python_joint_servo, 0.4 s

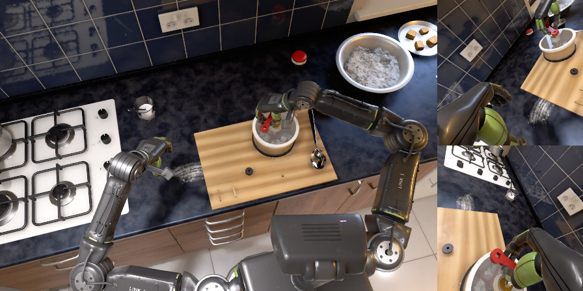R joints 105 37 -94 90 100 -60 5, 542 -87 184, -3 -2 -100, 66 75 -3, 13, tips 16 32 124, 24 61 125, 6 60 125, -10 42 56, -22 42 51. L joints 91 70 -62 108 95 -79 10, 462 282 239, 0 -5 -100, -86 51 -3, 73, tips 15 -2 125, 21 -90 125, 4 -91 125, -13 -91 121, -28 -90 109. Torso joints 385. Base. Camera -39 186 1263, 44 -7 -89, -25 -97 -4
right.servo_j([1.840, 0.643, -1.639, 1.567, 1.740, -1.050, 0.094])
right.gripper.move(0.013)
right.move_thumb(0.016, 0.032, 0.124)
right.move_index(0.024, 0.061, 0.125)
right.move_middle(0.006, 0.060, 0.125)
right.move_ring(-0.010, 0.042, 0.056)
right.move_little(-0.022, 0.042, 0.051)
left.servo_j([1.583, 1.214, -1.077, 1.882, 1.659, -1.378, 0.177])
left.gripper.move(0.073)
left.move_thumb(0.015, -0.002, 0.125)
left.move_index(0.021, -0.090, 0.125)
left.move_middle(0.004, -0.091, 0.125)
left.move_ring(-0.013, -0.091, 0.121)
left.move_little(-0.028, -0.090, 0.109)
torso.move(0.385)
base.move(0.000, 0.000, 0.000)

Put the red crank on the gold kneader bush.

right.servo_j([1.835, 0.671, -1.647, 1.432, 1.712, -1.110, 0.039])
right.gripper.move(0.000)
right.move_thumb(0.017, 0.048, 0.118)
right.move_index(0.022, 0.053, 0.123)
right.move_middle(0.006, 0.053, 0.122)
right.move_little(-0.022, 0.041, 0.051)
left.servo_j([1.584, 1.214, -1.076, 1.881, 1.660, -1.379, 0.176])
left.move_thumb(0.015, -0.003, 0.124)
left.move_index(0.021, -0.091, 0.125)
left.move_middle(0.004, -0.090, 0.125)
left.move_little(-0.028, -0.090, 0.108)
